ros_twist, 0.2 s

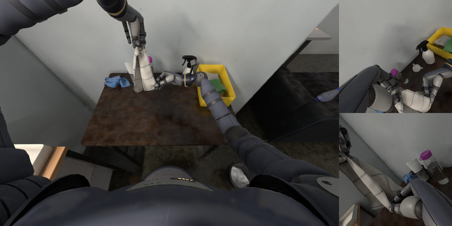R 549 70 896, -51 84 -20, 85 52 0, 0, tips 15 42 126, 22 52 126, 4 48 126, -13 47 121, -28 49 109. L 560 110 1076, 0 -1 -100, -98 18 0, 0, tips 16 -43 122, 21 -57 124, 4 -57 125, -12 -53 122, -28 -55 110. Base. Head 0 57. Camera 120 0 1300, 54 0 -84, 0 -100 0

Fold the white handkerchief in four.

right_twist: {linear: {x: -0.006, y: -0.101, z: 0.016}, angular: {x: -0.44, y: -0.24, z: -0.09}}
right_gripper: {position: 0.000}
right_thumb: {thumb_x: 0.000, thumb_y: 0.000, thumb_z: 0.000}
right_index: {index_x: 0.000, index_y: 0.000, index_z: 0.000}
right_middle: {middle_x: 0.000, middle_y: 0.000, middle_z: 0.000}
right_ring: {ring_x: 0.000, ring_y: 0.000, ring_z: 0.000}
right_little: {little_x: 0.000, little_y: 0.000, little_z: 0.000}
left_twist: {linear: {x: -0.004, y: 0.006, z: -0.039}, angular: {x: -0.14, y: 0.04, z: -0.04}}
left_gripper: {position: 0.000}
left_thumb: {thumb_x: 0.000, thumb_y: 0.000, thumb_z: 0.000}
left_index: {index_x: 0.000, index_y: 0.000, index_z: 0.000}
left_middle: {middle_x: 0.000, middle_y: 0.000, middle_z: 0.000}
left_ring: {ring_x: 0.000, ring_y: 0.000, ring_z: 0.000}
left_little: {little_x: 0.000, little_y: 0.000, little_z: 0.000}
cmd_vel: {linear: {x: 0.000, y: 0.000}, angular: {z: 0.00}}
head: {pan: 0.00, tilt: 0.00}
